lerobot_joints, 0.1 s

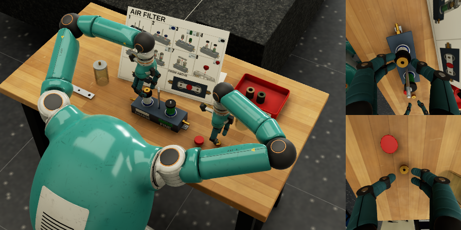R joints 128 95 -87 134 107 -84 65, 383 -254 897, 0 0 -100, 100 0 0, 33, tips 0 -25 145, 12 25 147, -12 24 147. L joints 130 57 -69 117 -68 95 74, 397 59 964, 0 -1 -100, 96 -29 0, 32, tips 0 25 145, 12 -25 146, -12 -24 146. Torso joints 355. Base. Camera -653 -660 2337, 55 32 -77, 50 -86 0
{"right_j1.pos": 127.8, "right_j2.pos": 95.2, "right_j3.pos": -86.9, "right_j4.pos": 133.8, "right_j5.pos": 106.7, "right_j6.pos": -84.1, "right_j7.pos": 64.7, "right_grip.pos": 26, "right_thumb_x.pos": 0.0, "right_thumb_y.pos": -25.5, "right_thumb_z.pos": 145.3, "right_index_x.pos": 11.5, "right_index_y.pos": 24.6, "right_index_z.pos": 146.6, "right_middle_x.pos": -11.5, "right_middle_y.pos": 24.4, "right_middle_z.pos": 146.7, "left_j1.pos": 129.9, "left_j2.pos": 56.8, "left_j3.pos": -69.5, "left_j4.pos": 116.5, "left_j5.pos": -68.0, "left_j6.pos": 94.8, "left_j7.pos": 74.0, "left_grip.pos": 25, "left_thumb_x.pos": 0.0, "left_thumb_y.pos": 25.0, "left_thumb_z.pos": 145.1, "left_index_x.pos": 11.5, "left_index_y.pos": -24.5, "left_index_z.pos": 146.2, "left_middle_x.pos": -11.5, "left_middle_y.pos": -23.9, "left_middle_z.pos": 146.1, "t1.pos": 355.1, "forward.pos": 0.0, "left.pos": 0.0, "turn_left.pos": 0.0}

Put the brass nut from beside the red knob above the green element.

{"right_j1.pos": 127.8, "right_j2.pos": 95.2, "right_j3.pos": -86.9, "right_j4.pos": 133.8, "right_j5.pos": 106.7, "right_j6.pos": -84.1, "right_j7.pos": 64.7, "right_grip.pos": 26, "right_thumb_x.pos": 0.0, "right_thumb_y.pos": -25.4, "right_thumb_z.pos": 145.1, "right_index_x.pos": 11.5, "right_index_y.pos": 24.4, "right_index_z.pos": 146.2, "right_middle_x.pos": -11.5, "right_middle_y.pos": 24.5, "right_middle_z.pos": 146.0, "left_j1.pos": 132.4, "left_j2.pos": 57.8, "left_j3.pos": -72.5, "left_j4.pos": 116.9, "left_j5.pos": -67.1, "left_j6.pos": 92.6, "left_j7.pos": 103.3, "left_grip.pos": 26, "left_thumb_x.pos": 0.0, "left_thumb_y.pos": 25.1, "left_thumb_z.pos": 145.6, "left_index_x.pos": 11.5, "left_index_y.pos": -24.6, "left_index_z.pos": 146.8, "left_middle_x.pos": -11.5, "left_middle_y.pos": -24.3, "left_middle_z.pos": 146.1, "t1.pos": 355.1, "forward.pos": -0.1, "left.pos": -0.1, "turn_left.pos": 0.0}
